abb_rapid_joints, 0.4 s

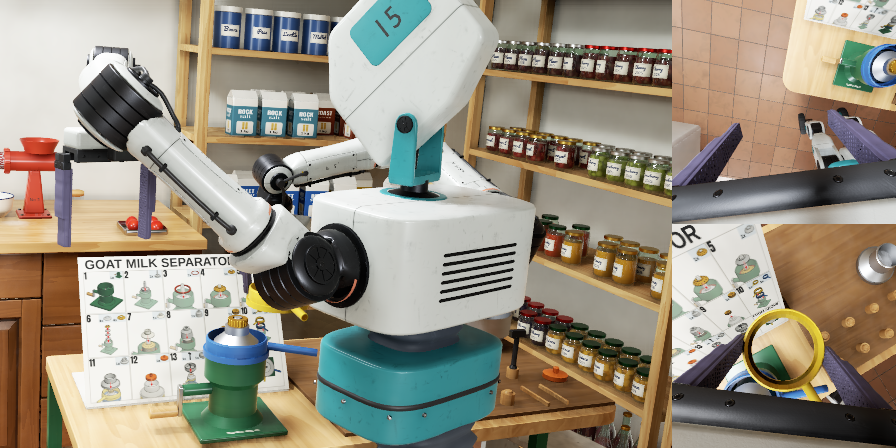R joints 114 16 -110 93 -83 89 129, 493 -113 1044, 19 -29 -94, -83 -55 0, 114. L joints -25 135 42 93 -49 94 -149, 426 310 1208, 0 0 -100, 0 -100 0, 128. Torso joints 407. Base. Camera -799 1010 1530, 70 -69 -20, -69 -72 8
T_ROB_R: MoveAbsJ [114.2,15.9,-110.3,93.4,-82.8,89.3,129.0], vmax, fine, tool0;
T_ROB_R: g_MoveTo 114.5;
T_ROB_L: MoveAbsJ [-25.2,135.4,41.6,93.1,-49.5,93.9,-149.2], vmax, fine, tool0;
T_ROB_L: g_MoveTo 128.0;
Set_torso [407.2];
Set_base [0.0,0.0,0.0];

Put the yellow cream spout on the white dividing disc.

T_ROB_R: MoveAbsJ [113.3,-0.4,-107.3,79.5,-75.8,94.0,141.4], vmax, fine, tool0;
T_ROB_R: g_MoveTo 104.6;
T_ROB_L: MoveAbsJ [-25.2,135.4,41.6,93.3,-49.5,93.8,-149.2], vmax, fine, tool0;
